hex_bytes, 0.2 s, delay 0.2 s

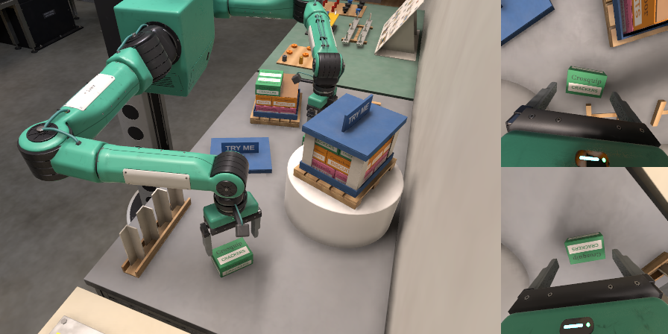R -41 695 535, -1 100 0, -89 0 -45, 106. L 225 698 1017, -1 100 1, 58 0 81, 106. Base. Camera 778, 0 66 75, 100 0 0

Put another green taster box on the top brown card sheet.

7FA7F57FB80080080008D800800800800800800095800800800
